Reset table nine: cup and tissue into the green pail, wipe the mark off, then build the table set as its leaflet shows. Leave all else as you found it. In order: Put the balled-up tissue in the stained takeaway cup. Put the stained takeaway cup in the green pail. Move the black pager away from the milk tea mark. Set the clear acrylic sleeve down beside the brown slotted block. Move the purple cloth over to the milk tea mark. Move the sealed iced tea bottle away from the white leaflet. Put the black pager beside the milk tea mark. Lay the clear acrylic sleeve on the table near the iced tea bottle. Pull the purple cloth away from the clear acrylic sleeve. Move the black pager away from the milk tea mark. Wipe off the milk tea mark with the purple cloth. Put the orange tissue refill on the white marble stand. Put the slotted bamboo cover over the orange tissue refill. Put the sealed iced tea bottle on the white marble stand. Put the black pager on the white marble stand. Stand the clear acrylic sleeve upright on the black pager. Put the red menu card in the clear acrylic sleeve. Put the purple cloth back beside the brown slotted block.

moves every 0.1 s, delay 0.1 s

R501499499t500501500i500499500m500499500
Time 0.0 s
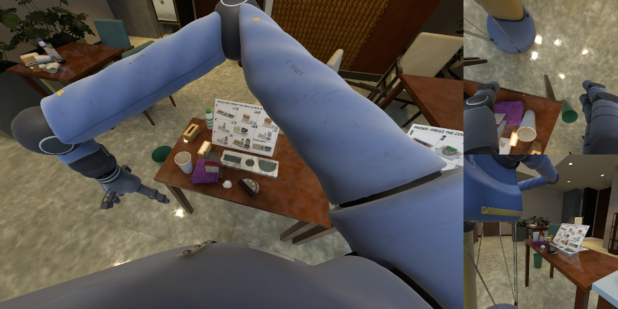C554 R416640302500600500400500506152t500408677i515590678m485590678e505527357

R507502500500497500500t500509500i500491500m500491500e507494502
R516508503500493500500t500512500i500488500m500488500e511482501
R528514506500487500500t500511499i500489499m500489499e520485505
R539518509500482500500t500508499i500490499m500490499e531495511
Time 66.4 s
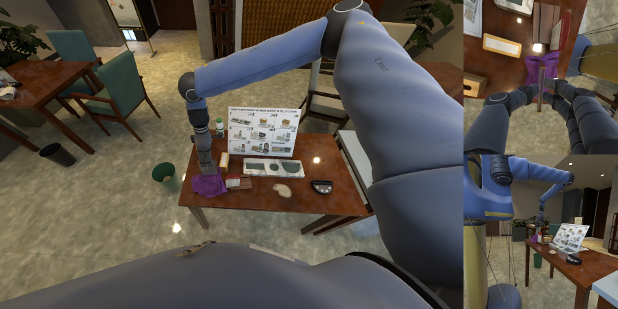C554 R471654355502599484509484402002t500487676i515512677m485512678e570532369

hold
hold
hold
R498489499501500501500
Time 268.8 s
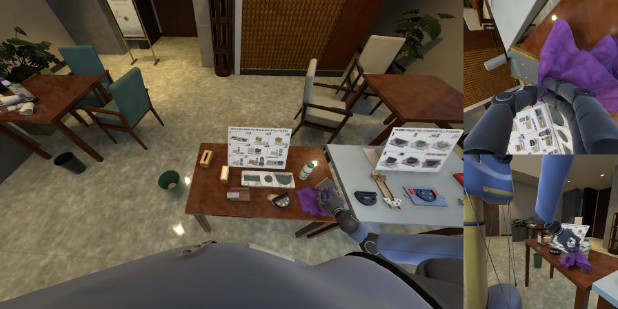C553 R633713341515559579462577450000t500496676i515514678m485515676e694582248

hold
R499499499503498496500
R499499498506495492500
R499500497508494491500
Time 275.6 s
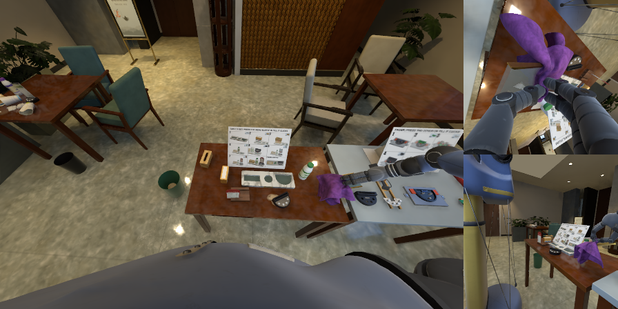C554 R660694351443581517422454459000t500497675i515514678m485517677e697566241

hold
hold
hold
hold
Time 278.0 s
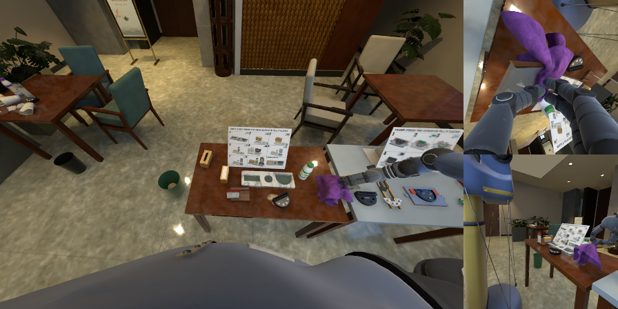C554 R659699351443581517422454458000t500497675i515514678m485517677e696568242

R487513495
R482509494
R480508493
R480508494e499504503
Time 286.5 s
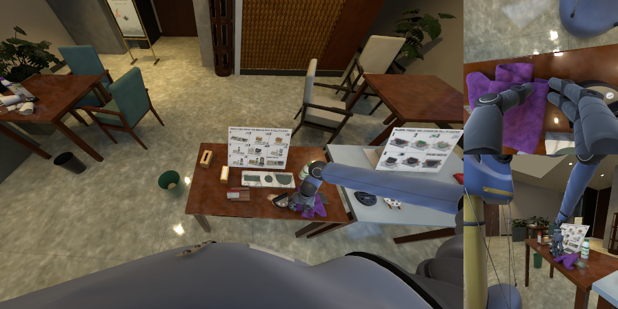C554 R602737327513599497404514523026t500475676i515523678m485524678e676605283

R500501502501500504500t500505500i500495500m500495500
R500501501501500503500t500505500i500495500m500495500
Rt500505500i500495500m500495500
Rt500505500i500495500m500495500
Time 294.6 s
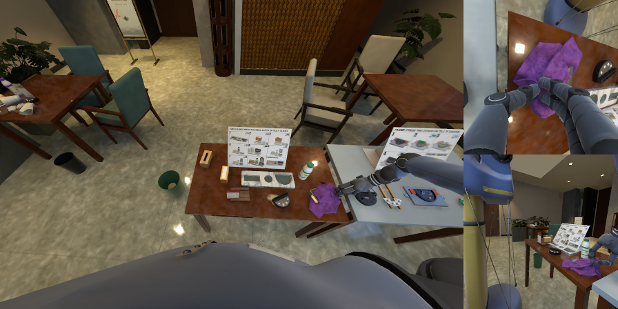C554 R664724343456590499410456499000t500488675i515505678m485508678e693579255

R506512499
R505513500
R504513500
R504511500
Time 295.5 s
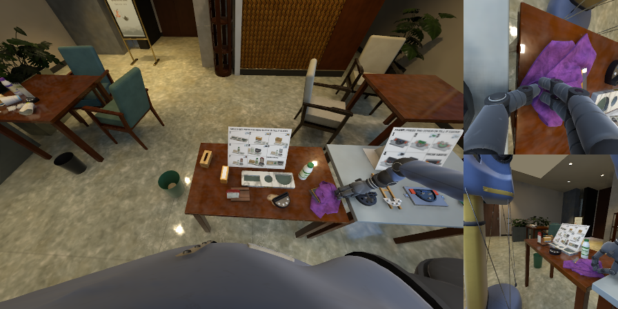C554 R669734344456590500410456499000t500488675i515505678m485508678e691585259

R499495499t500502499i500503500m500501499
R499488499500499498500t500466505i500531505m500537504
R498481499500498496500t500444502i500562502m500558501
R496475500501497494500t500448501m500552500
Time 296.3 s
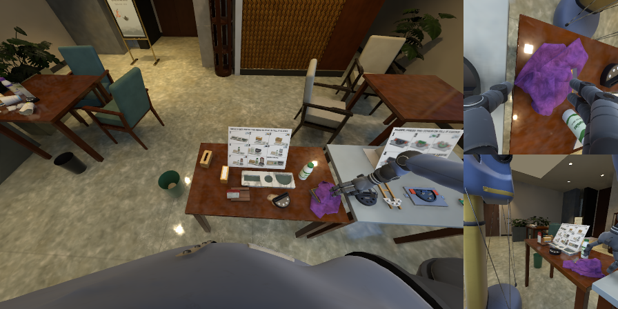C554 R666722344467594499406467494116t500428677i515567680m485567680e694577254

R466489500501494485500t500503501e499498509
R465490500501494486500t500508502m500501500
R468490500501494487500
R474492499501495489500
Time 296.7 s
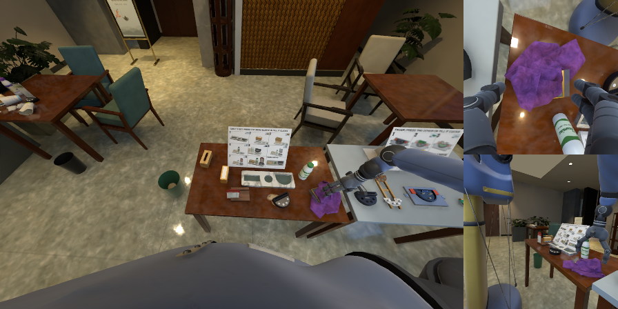C554 R653717344488599499402488485128t500422676i515573678m485573678e693575256

R482494499500497493500
R491497499500498496500
hold
R499499499500500500500
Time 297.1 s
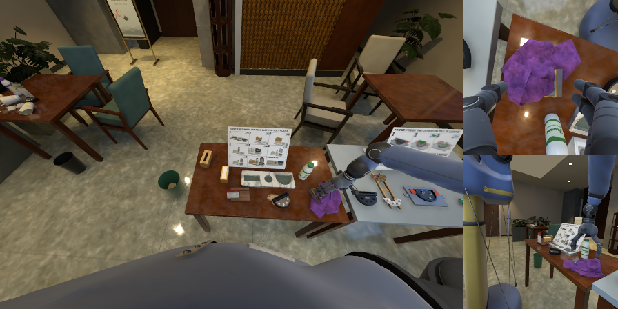C554 R646715344500600500402500479126t500425676i515573678m485574678e693577260

R499498499
hold
hold
R493500499501499497500t500508500i500492500m500491500
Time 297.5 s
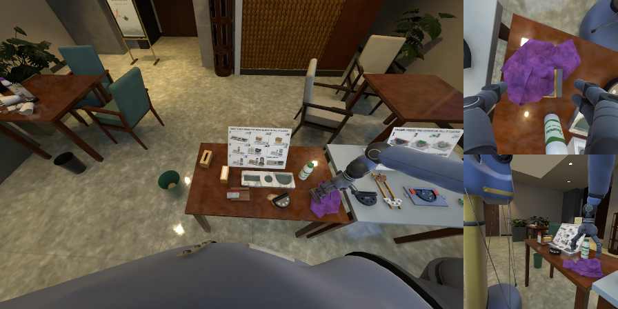C554 R646715344500600500402500479126t500425676i515573678m485574678e692577261

R487502499502497493500t500511500i500489500m500488500
R484503498502495491500t500510500i500489500m500488500
R483503498502495490500t500507500i500489500m500488500
R482503498503495490500t500505500i500488500m500488500
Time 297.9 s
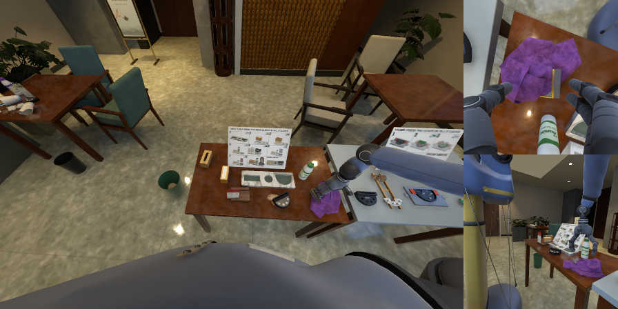C554 R642716343510599503404511474104t500435676i515562678m485562678e691580264

R483503498503495490500t500505500i500488500m500488500
R486505498502497492500t500507500i500488500m500488500
R490507499501498495500t500509500i500488500m500488500
R495509499t500509500i500488500m500488500
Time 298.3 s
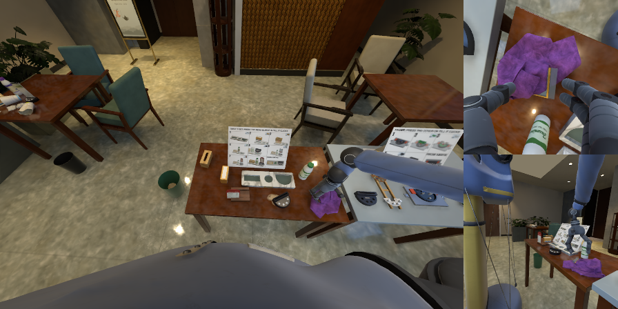C554 R636719343522597507408524470083t500442676i515548678m485547678e688585270

R498511499500499499500t500509500i500488500m500488500
R499511498t500512500i500488500m500488500
R499511499t500512500i500488500m500488500
R499511499t500512500i500487500m500488500
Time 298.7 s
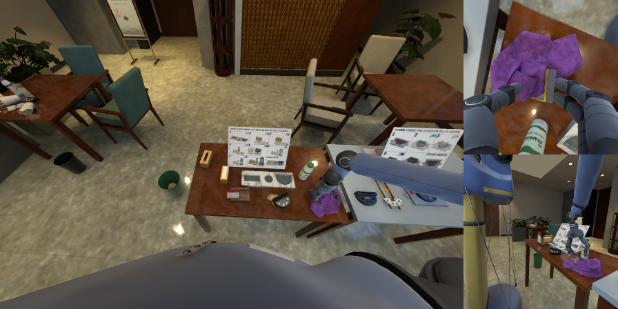C554 R635724343524597508408525469060t500452676i515535678m485535678e686588272

R498510499t500512500i500487500m500488500
R499506499t500512500i500487500m500488500
Rt500512500i500493500m500489500
Rt500511500i500494500m500495500
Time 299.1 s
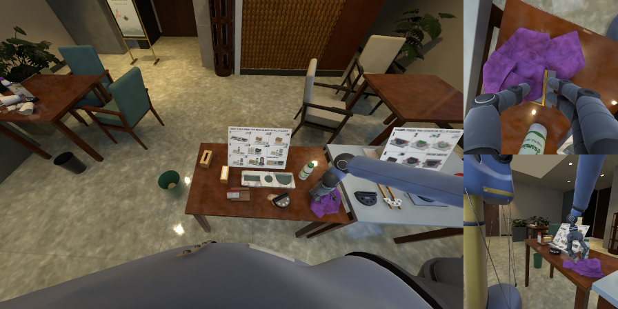C554 R635728343524597507408525468027t500470676i515519679m485519678e686591273

Rt500511500i500496500m500496500
Rt500505500i500498499m500499499
Rt500505498i500493498m500494498
Rt500503500i500499500m500499500
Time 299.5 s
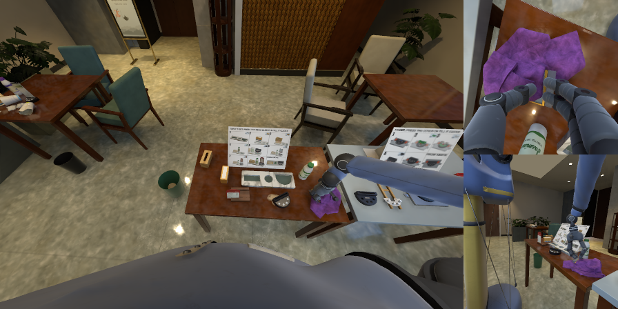C554 R635728343523597508408525469011t500480676i515514678m485514678e686591273

Rt500504501
hold
Rt500502499i500498499m500498499
R499502499t500501500i500501500m500501500e500499501
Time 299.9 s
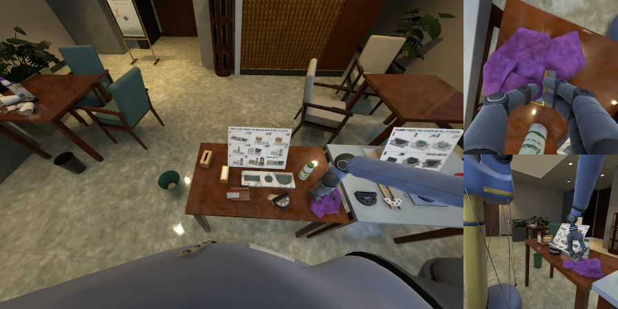C554 R635728343523597508408525469006t500484677i515513678m485513678e686591273

R499506499i500501500e499501502
R499507499e499502501
R499507499
R499507499
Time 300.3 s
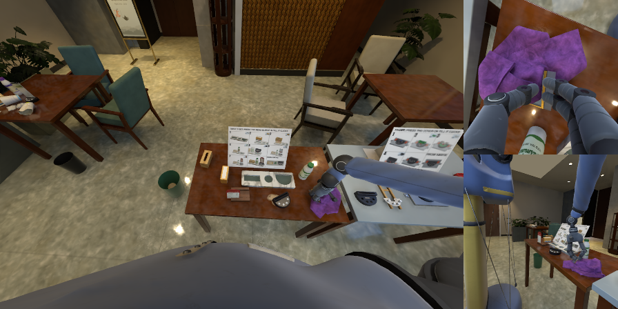C554 R635731343523597508408525469006t500485677i515513678m485513678e685591274

R499507499
R499504499
hold
hold
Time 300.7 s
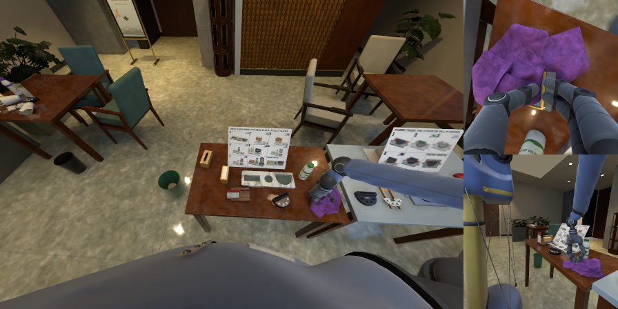C554 R635734343524597508408525469005t500485677i515513678m485513678e684593274

R499502499i500501501
R499504499500500501500m500501501
hold
Ri500503502
Ri500504502
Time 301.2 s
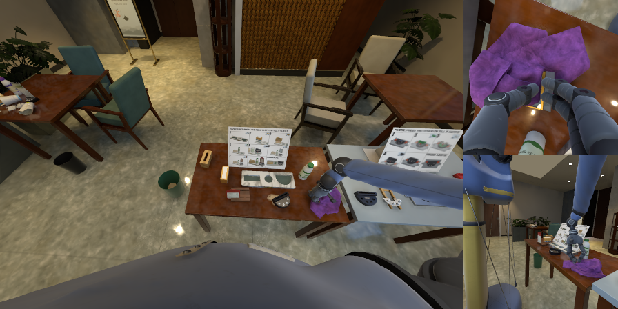C554 R635735343523597507408524469004t500485677i515511677m485512677e685593274

Ri500505503m500503502
R499501499i500506503m500504502
hold
Ri500507503m500505502
Ri500508503
R499501499500500502500m500506501
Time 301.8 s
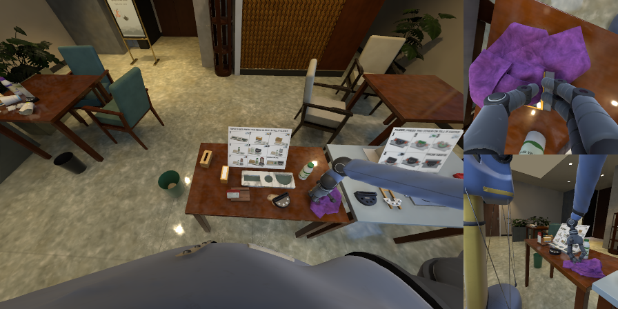C554 R635735343523597507408524469003t500485677i515510677m485511678e685593274

R499502499499500504500i500509503
R500502498498500506500
R500502499498500508500i500510504m500505502
R500501499498500508500t500501499i500511504m500505502
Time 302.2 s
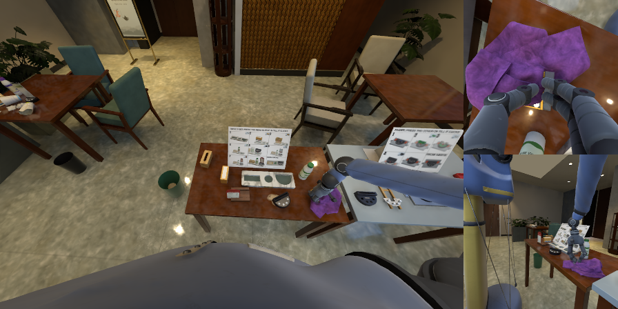C554 R635735344519598506407520468004t500485677i515510677m485513677e685592273

R499501498498500506500
R498502498i500511504m500504502
hold
hold
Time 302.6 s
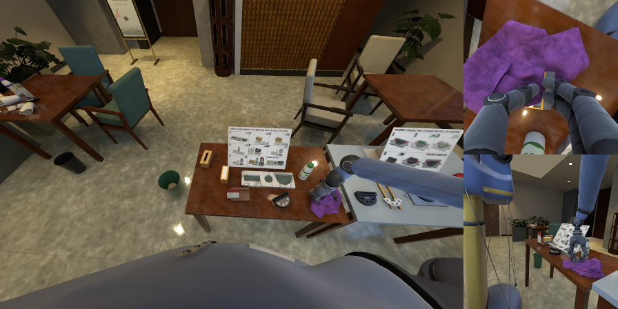C554 R636735344510599503406511468005t500486676i515512677m485515678e686590271

Ri500511504
Rt500500501m500503501
hold
Ri500511504m500502501
hold
Rt500499500i500512504
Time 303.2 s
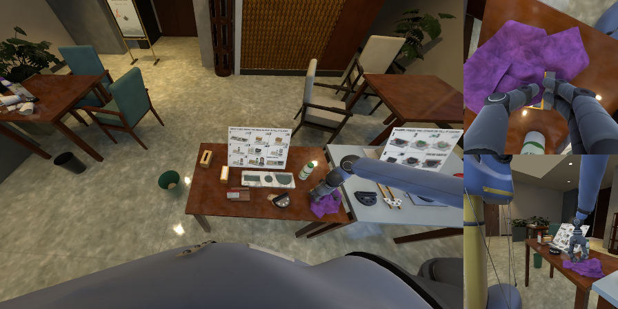C554 R636735344510599503406510468006t500486677i515513678m485515679e686590271

hold
R497502497t500494500i500517503m500506500
R495502496501500499500t500484500i500527503m500516500
R492503496501500498500t500481500i500531502m500520500
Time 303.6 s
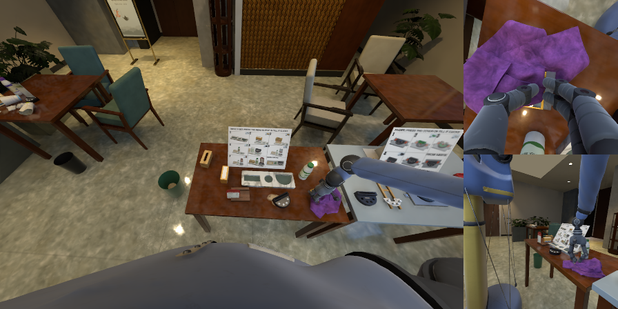C554 R636735344510599503406510468007t500484676i515513678m485515678e686590271

R491503495500500500500t500483500i500530502m500519500
R491503495499500502500t500489500i500527502m500514500
R492503496499500503500i500523503
R492503496t500497500m500505500
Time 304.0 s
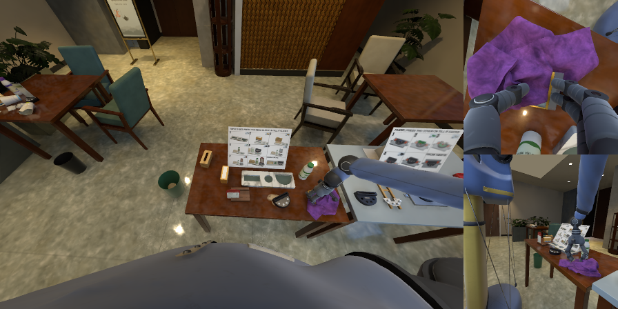C554 R633735343510599503406510468044t500465676i515531677m485533678e686591271

R494503497t500500499i500515503m500501500
Rt500502500i500514504m500499501
Rt500503501i500512504m500497501
Rt500504501i500511504m500495501
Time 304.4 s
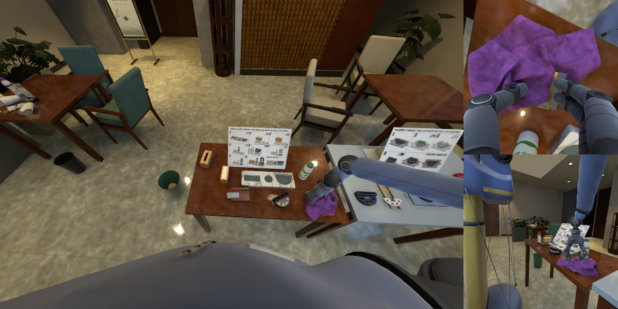C554 R632735342508600502406508467049t500464676i515534677m485536678e686591272

R497503497501501500500t500504500i500510504m500494500
Rt500504500i500509504m500494500
Rt500504500i500508504
R498504498t500504500i500508504
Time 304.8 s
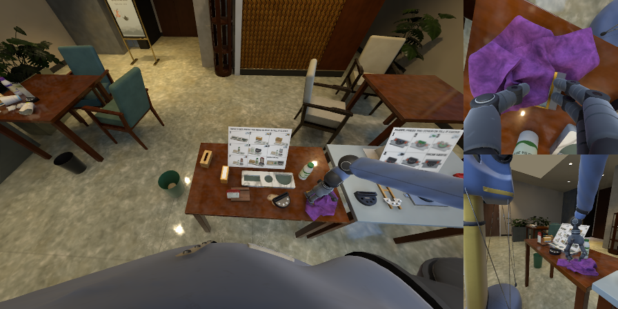C554 R632735342508600502406508468041t500468677i515533678m485531678e686591271

Ri500503501m500497499
Rt500507498i500494499m500494498
Rt500509497i500491498m500492498
Rt500506498i500494499m500495499
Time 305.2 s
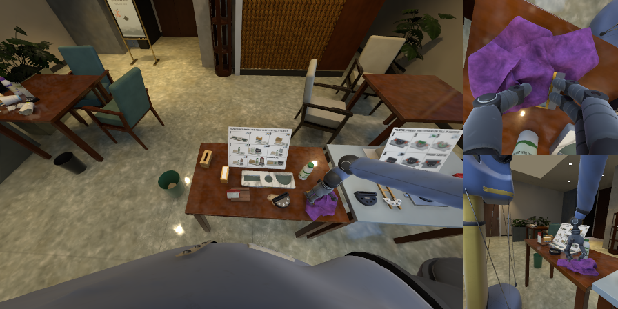C554 R631735342507600502405507468034t500472676i515531678m485527678e686591272

Rt500501500m500499500
hold
Rt500498501i500499501m500501501
Ri500500501
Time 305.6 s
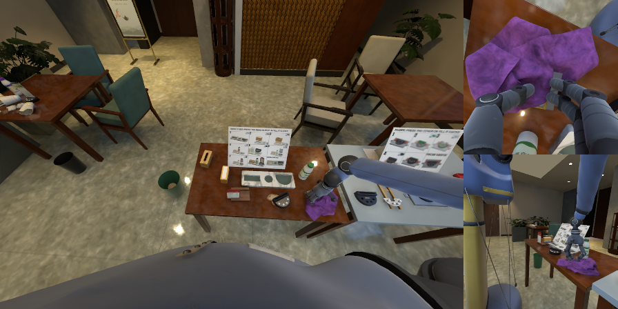C554 R631735342507600502405508468025t500477675i515526676m485522677e686591271

Rt500498501i500501501m500501501
hold
Rt500498501
Ri500501502
hold
Rm500501500
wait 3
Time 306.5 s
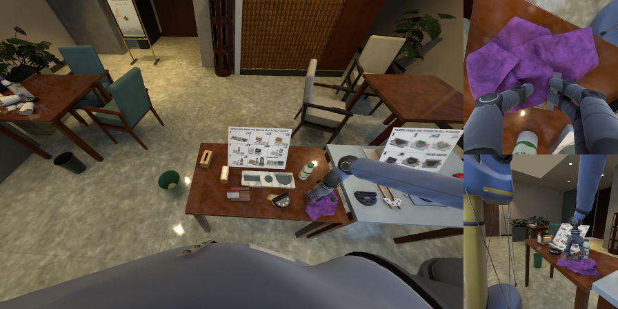C554 R631735342507600502405508468027t500475676i515525677m485524678e686591271

hold
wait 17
R500495499
R500489499
R499486499
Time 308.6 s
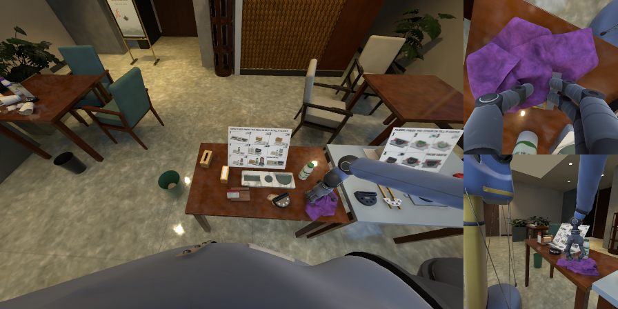C554 R631734342508600502405508468028t500474676i515525677m485524678e686591271

R498485499
hold
R499496499t500496501i500501500m500504501
hold
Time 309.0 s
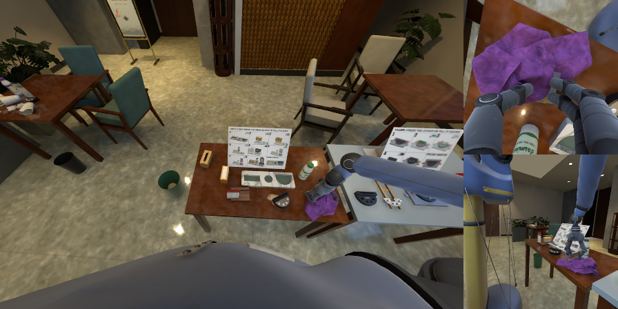C554 R631730342508600503406508468029t500474676i515527678m485524678e687589270

Rt500497500
Ri500501500
Rt500505500i500496500m500496500
R497498496500504499500t500512500i500488500m500487500
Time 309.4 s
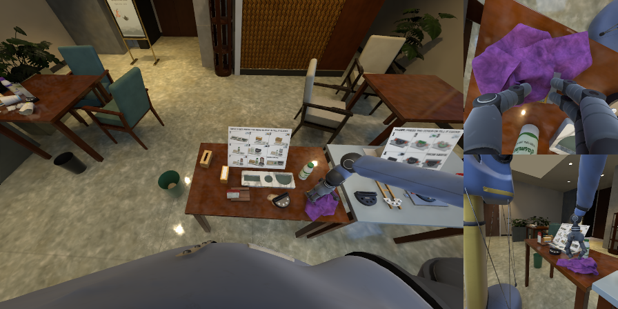C554 R631730342508600503406508468034t500471677i515528678m485527678e687589270

R494498493500509499500t500512500i500487500
R493499491500511499500t500503499i500497499m500497499
R493499490500511499500t500510496i500492497m500492497
R494499491500511499500t500502499i500498499m500497499
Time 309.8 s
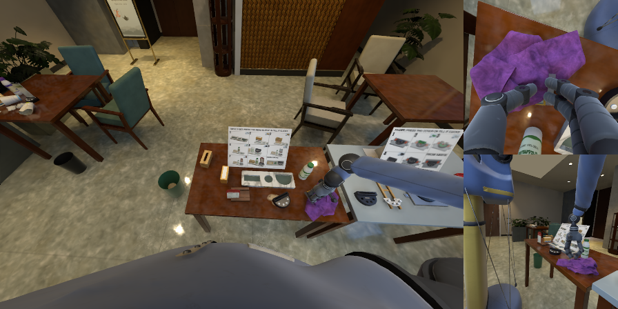C554 R629730339509600501402510481014t500481676i515517678m485517678e687589270

R495499493500510499500t500509497i500492498m500492498
R496499495500506499500t500513495i500489496m500489496
Rt500516493i500487495m500488495
Rt500494504i500504503m500505503
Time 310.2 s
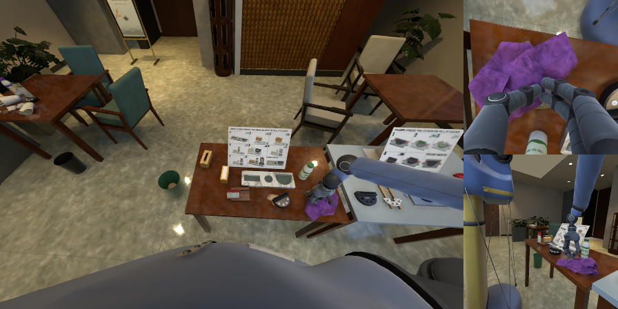C554 R628730337511599500401511492000t500493672i515508675m485507675e687591270

Rm500508504
Rm500507503
hold
hold
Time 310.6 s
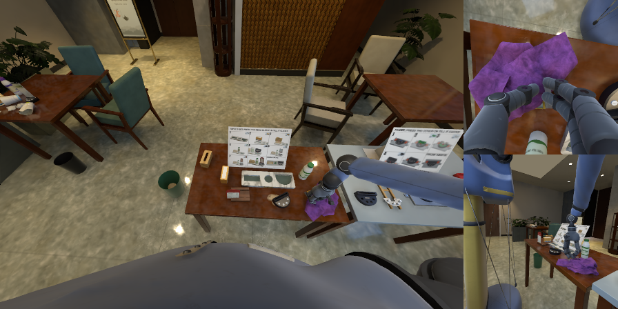C554 R628730337511599500401511492006t500485677i515513678m485514678e686591270

R500502500i500501500
R501507500
R501509500500500501500e500501500
R500508500e500500501
R501508501
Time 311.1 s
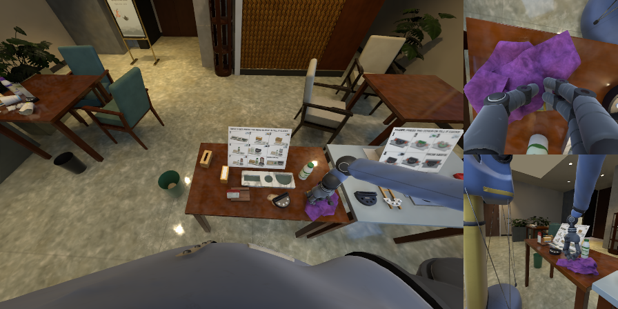C554 R628733337510599500401510492007t500485677i515514678m485514678e686591271

R501508501
R500505500t500499500
R500502500501500501500
R500503500i500502501
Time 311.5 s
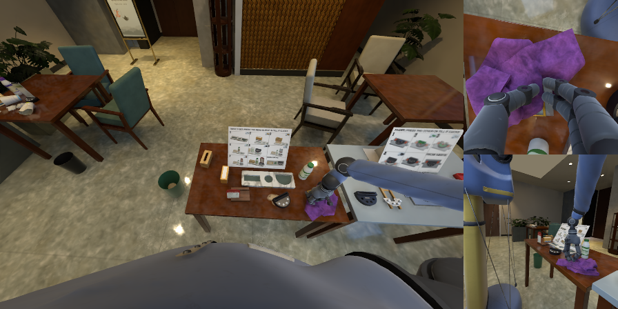C554 R629735338510600500401510492004t500486676i515513677m485513678e686592272

Rt500497501m500501501
Ri500503501
Rm500502501
R499502499t500493501i500507501m500506501
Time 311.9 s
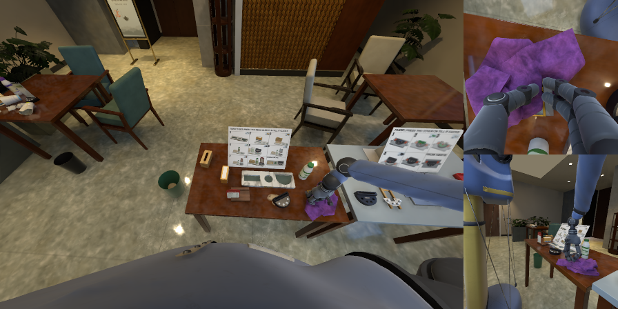C553 R629735338509600500401509492005t500485676i515513677m485513678e686592271

R496502499500498499500t500483501i500518502m500516501
R494502498500497499500t500478501i500523502m500522501
R492502498500497501500t500479501i500524502m500523501
R493502497500497502500t500485500i500522502m500518501
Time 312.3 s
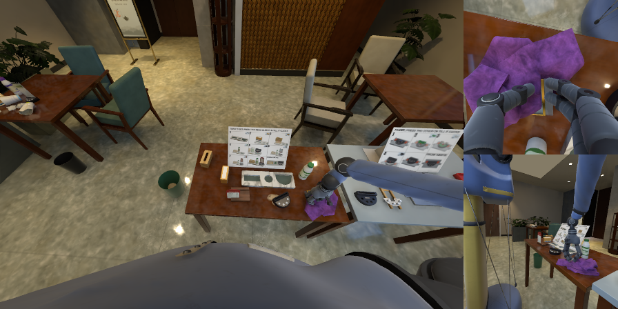C554 R628735338510600501401510490025t500473676i515520676m485522677e686592271

R493501497500497502500i500508500m500509500
R494500497t500502499i500494499m500496499
R496500498500499501500t500516497i500483497m500485497
R497500498t500526494i500478495m500478496
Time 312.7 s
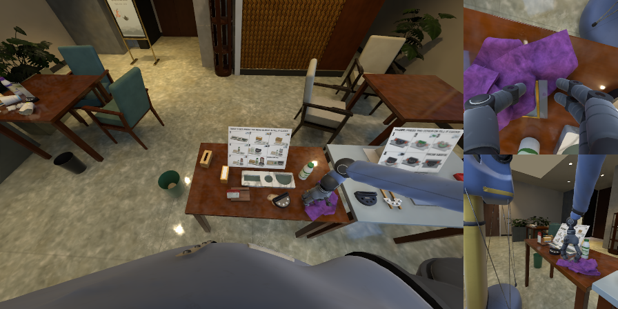C554 R626735337507600501401507486055t500461676i515538678m485538678e686593271

Rt500525493i500482495m500482496
Rt500516495i500488497m500488497
Rt500506500i500493499m500492499
Rt500498503i500498501m500497501
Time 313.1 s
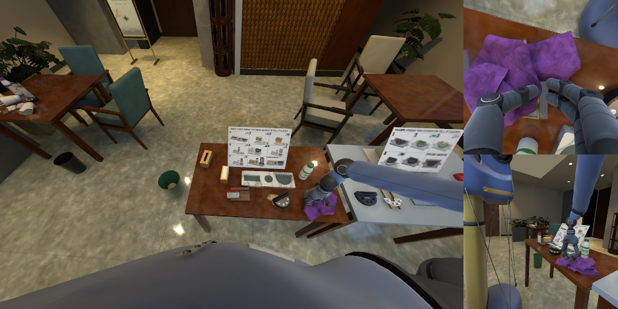C554 R625736337507600501401507486011t500486670i515518674m485520675e686593271

Rt500496504i500500502m500499502
Rt500495504m500500501
Rt500494504
Rm500500501
Ri500501501
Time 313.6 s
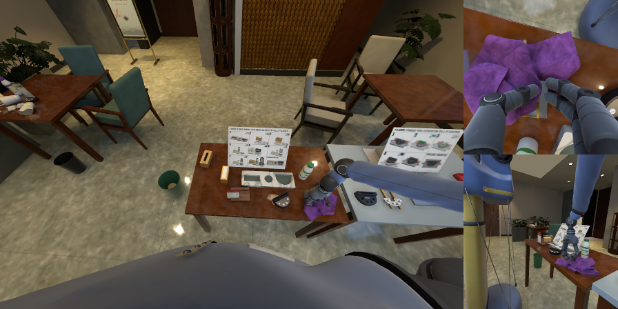C554 R625735337507600501401507486011t500484673i515518677m485519677e686593271

Rt500484503i500510501m500509501
Rt500480504i500511502m500510501
R500501499t500479504i500509501
Rt500484503m500504500
Rt500488502
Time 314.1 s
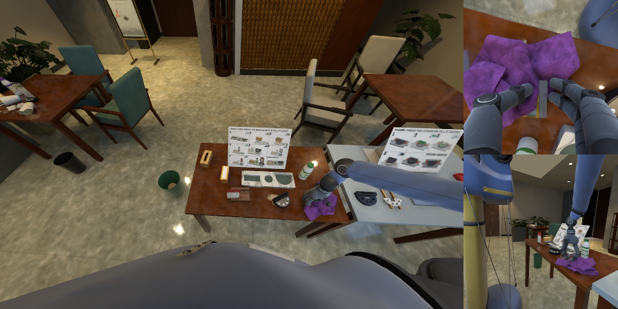C554 R625735337507600501401507486030t500474675i515526678m485526678e686593271

Rt500491502
Rt500494502
Rt500496502
Rt500498501
R500499499t500490501i500508500m500508500
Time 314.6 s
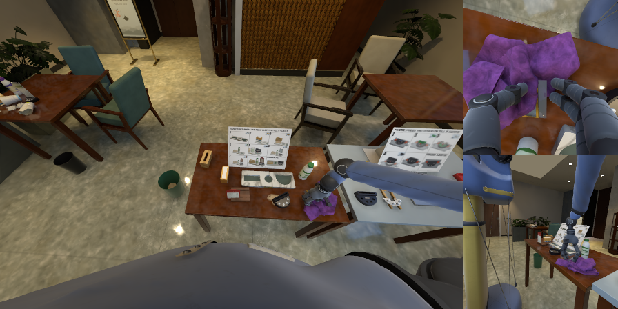C554 R625735337507600501401507486042t500464677i515529678m485529678e686593271

R500491499t500480500i500517500m500517500
R500484499500499501500t500478499
R499481499500495501500t500484498
R498483498499489501500t500500499
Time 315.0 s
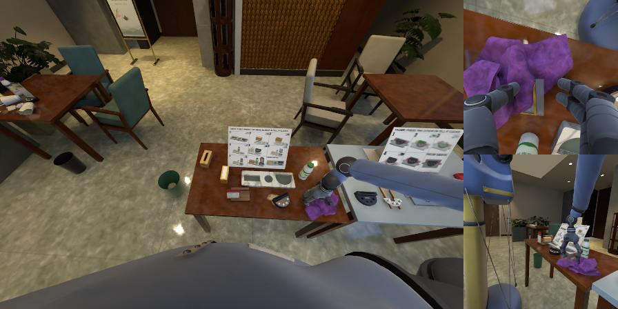C554 R625732337507600501401507485071t500448677i515541678m485542678e686591270

R498488498499481501500t500508500
R498491497499474501500t500510500
R499492497499470500500
R499492497499468500500t500503500e503491498
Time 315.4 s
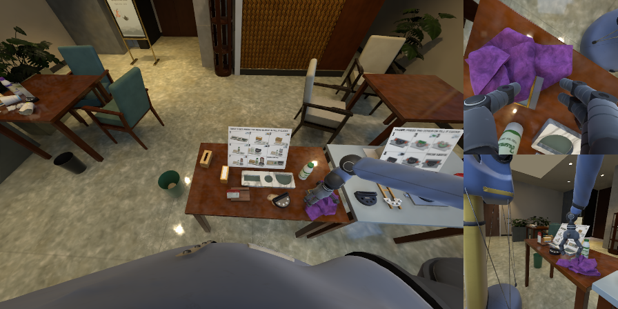C554 R625726336505600501412505453072t500451676i515545678m485545678e688588268

R498492497499468501500
R498492497499468501500
R498492497499467501500
R498492497498467501500
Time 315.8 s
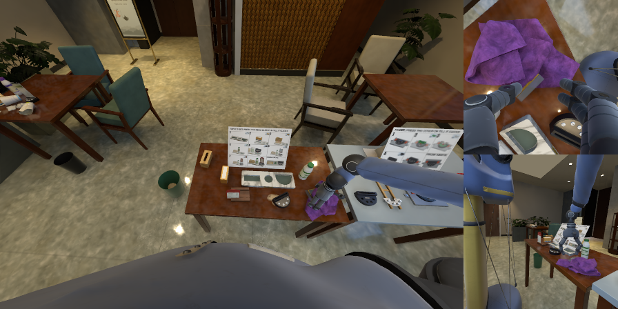C554 R624724335503600502445504417070t500453676i515545678m485545678e689584267

R499492497498468501500
R499492497499469501500
R498493497499470501500
R498493497499474501500e502493499
